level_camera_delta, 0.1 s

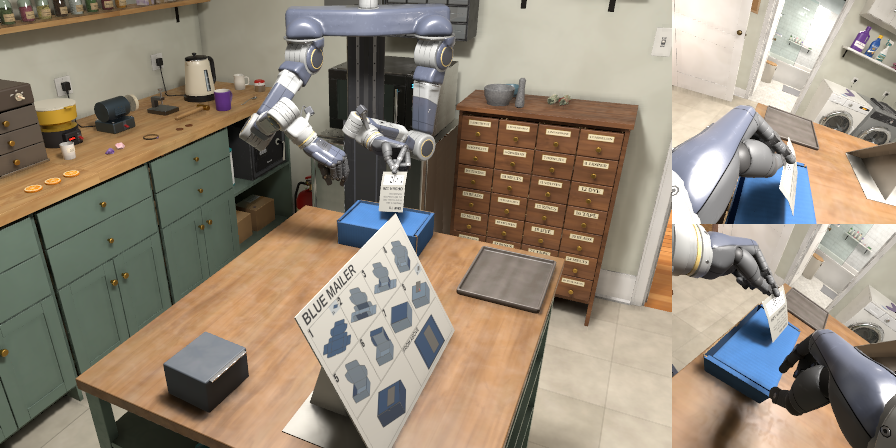R -11 618 1503, 11 98 15, 94 -5 -35, 12, tips 15 28 125, 15 65 126, 6 44 74, -10 40 66, -21 39 60. L 161 599 1521, -1 49 -87, -99 11 7, 0, tips 7 -48 122, 19 -39 121, 6 -44 74, -10 -40 66, -21 -39 59. Base. Camera 1685, -1 45 89, 100 2 0

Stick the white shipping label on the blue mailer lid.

R507506495501504500499t500500500i500501500m500500500r500500500l500500500 L494501498499493516500t508506503i498489505m500500499r500500499l500500500 B500500500
